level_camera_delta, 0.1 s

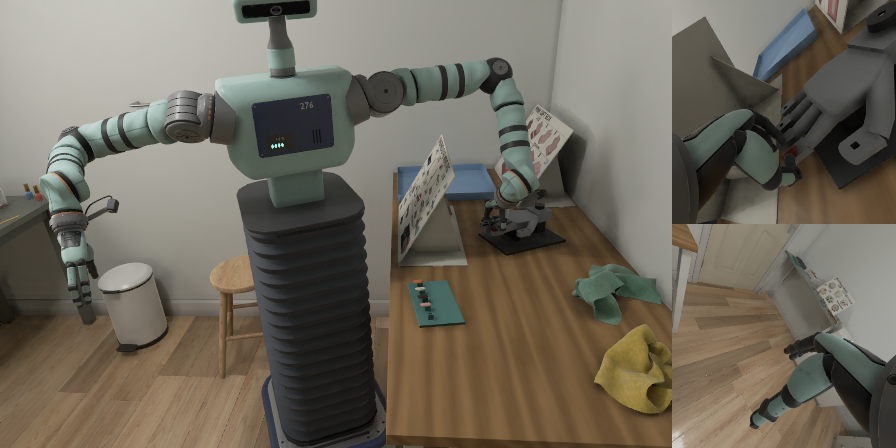R -523 453 766, 0 100 0, 27 0 -96, 81, tips 13 -10 103, 18 89 104, 3 90 105. L 403 605 1183, -1 100 0, 36 0 -93, 9, tips 15 -24 90, 14 -55 92, 5 -36 63. Base. Camera 676, -4 42 91, 100 8 0

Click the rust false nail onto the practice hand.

R500500500t500500500i500500500m500500500 L499489500500500500499t500500500i500500500m500500500 B500500500
